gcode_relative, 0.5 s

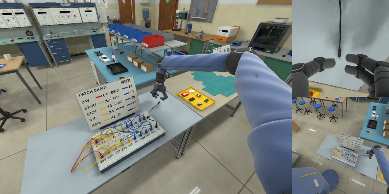R 935 -328 74, 18 -6 -98, 74 66 9, 22, tips 0 -23 158, 15 21 160, -15 21 160. Base. Head -13 38. Camera 142 -26 750, 76 -17 -62, -22 -97 0

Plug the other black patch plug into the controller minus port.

G91 G1 X0.5 Y1.9 Z-18.8 A-0.2 B-0.2 C0.3 S22.3
M100 (base) 0.0 0.1 0.0
